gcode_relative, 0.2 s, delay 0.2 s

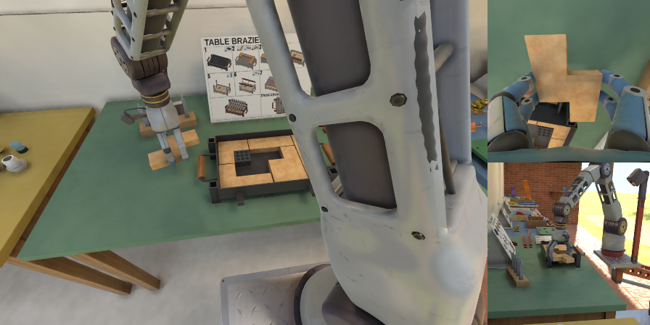R 738 325 100, 0 0 -100, 96 29 0, 91, tips 19 -54 147, 18 53 147, -18 53 147, -18 -54 147. Base. Camera 308 179 503, 65 -9 -76, -14 -99 0

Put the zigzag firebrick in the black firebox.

G91 G1 X-6.5 Y-27.9 Z0.4 A0.0 B0.0 C-2.1 S76.6
